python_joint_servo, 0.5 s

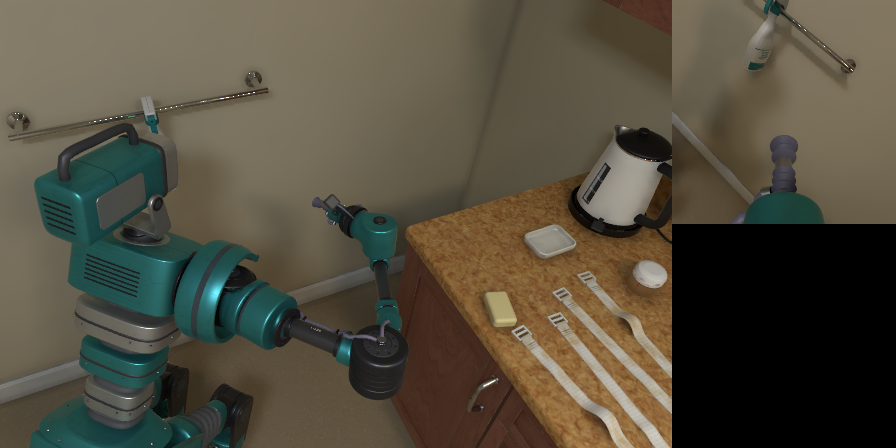R joints 101 103 -79 125 -5 45 -143, 377 -239 1008, 37 91 -17, 68 -14 72, 40. Torso joints 311. Camera -399 -554 1778, 67 23 -71, 36 -93 4
arm.servo_j([1.766, 1.805, -1.374, 2.186, -0.082, 0.780, -2.488])
arm.gripper.move(0.040)
torso.move(0.311)

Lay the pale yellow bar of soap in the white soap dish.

arm.servo_j([1.621, 2.021, -1.185, 1.915, -0.281, 1.059, -2.225])
